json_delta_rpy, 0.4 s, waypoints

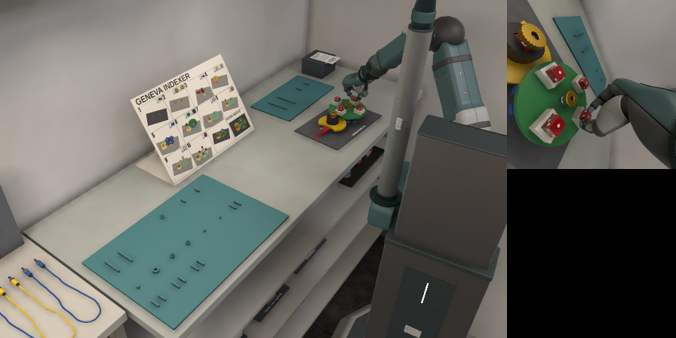R 492 473 78, 42 -8 -90, 21 98 1, 7, tips 15 31 124, 16 61 125, 7 45 63. Base. Camera -1109 -35 960, 69 41 -60, 51 -86 -1

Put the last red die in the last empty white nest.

{"arm": {"position": {"x": -0.1, "y": -0.1, "z": 0.1}, "grip": 0.14, "thumb": {"thumb_x": -0.1, "thumb_y": -4.5, "thumb_z": -0.2}, "index": {"index_x": -0.1, "index_y": 4.8, "index_z": 0.0}, "middle": {"middle_x": -0.1, "middle_y": -0.5, "middle_z": 0.2}}}
